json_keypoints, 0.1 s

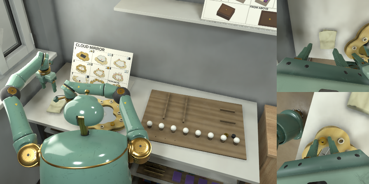R 526 112 52, 0 -1 -100, 96 27 0, 33. L 675 270 141, 0 -1 -100, -46 -89 0, 70. Base. Camera -585 -162 1163, 76 -7 -65, -7 -100 2
{"right": {"points": [526.0, 112.9, 171.9, 500.3, 105.0, 52.0, 551.1, 119.4, 51.8]}, "left": {"points": [674.6, 270.3, 260.7, 653.9, 229.8, 141.0, 695.5, 309.4, 140.5]}, "base": [0.0, 0.0, 0.000]}

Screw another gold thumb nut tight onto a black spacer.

{"right": {"points": [525.3, 111.5, 172.6, 505.4, 93.9, 52.6, 544.9, 128.9, 52.5]}, "left": {"points": [674.3, 270.0, 261.1, 653.6, 229.5, 141.3, 695.2, 309.1, 140.9]}, "base": [-0.1, 0.0, 0.000]}
